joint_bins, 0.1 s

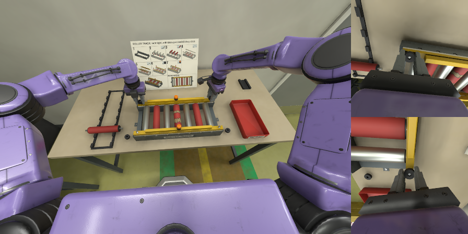R joints 131 18 19 86 -17 -62 114, 570 -242 99, 1 -1 -100, 97 24 0, 26. L joints 107 33 63 84 -47 -89 -109, 567 168 99, 0 0 -100, -1 -100 0, 25. Torso joints 761. Base. Head -4 57. Camera 119 -5 613, 54 -3 -84, -6 -100 0

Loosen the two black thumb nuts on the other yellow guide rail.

125 134 136 128 117 123 96 0 133 126 121 128 132 133 166 0 128 128 128 128 128 128
